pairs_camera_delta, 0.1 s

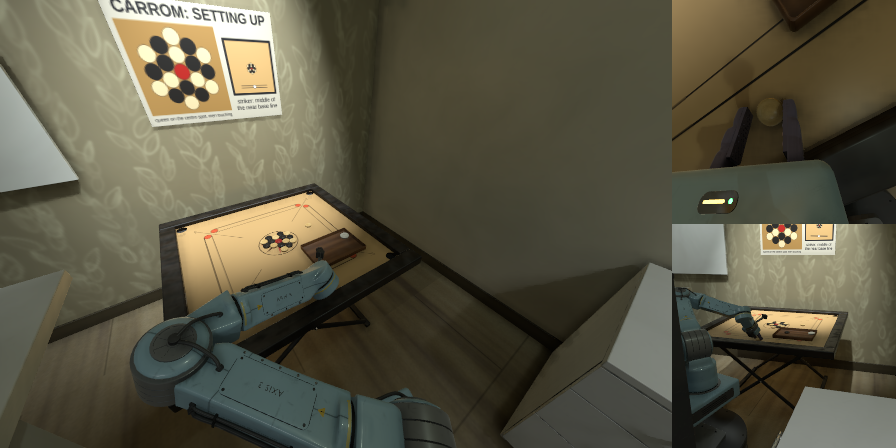R -66 211 774, -12 33 94, 98 -12 17, 37. Base. Camera 1128, 0 -83 -56

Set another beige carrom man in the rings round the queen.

position x=+0 y=+0 z=+0 grip=-10 | base forward=+0 left=+0 turn_left=+0.0
